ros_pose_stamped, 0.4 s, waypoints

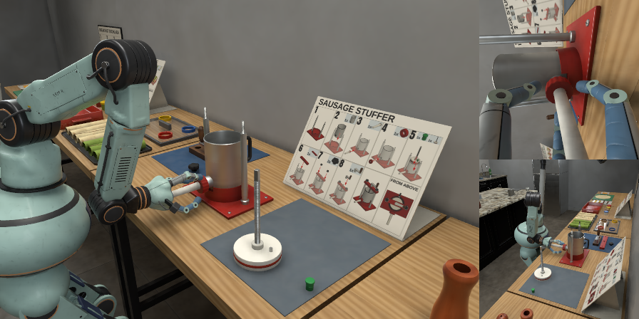R 313 -236 68, 99 4 -15, -14 53 -83, 62, tips 0 -39 147, 34 20 147, -34 20 147. Base. Camera -178 -1087 566, 56 72 -40, 78 -62 -3
pose: {position: {x: 0.3133, y: -0.2363, z: 0.0679}, orientation: {x: -0.375, y: 0.657, z: -0.304, w: 0.579}}
gripper: {position: 0.0623}
thumb: {thumb_x: 0.0000, thumb_y: -0.0391, thumb_z: 0.1466}
index: {index_x: 0.0339, index_y: 0.0197, index_z: 0.1469}
middle: {middle_x: -0.0339, middle_y: 0.0197, middle_z: 0.1467}
base: {forward: 0.0000, left: 0.0000, turn_left: 0.000}

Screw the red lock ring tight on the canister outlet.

pose: {position: {x: 0.3219, y: -0.2372, z: 0.0738}, orientation: {x: -0.557, y: 0.656, z: -0.286, w: 0.421}}
gripper: {position: 0.0634}
thumb: {thumb_x: 0.0000, thumb_y: -0.0393, thumb_z: 0.1470}
index: {index_x: 0.0344, index_y: 0.0202, index_z: 0.1468}
middle: {middle_x: -0.0346, middle_y: 0.0200, middle_z: 0.1466}
base: {forward: -0.0001, left: 0.0000, turn_left: 0.000}
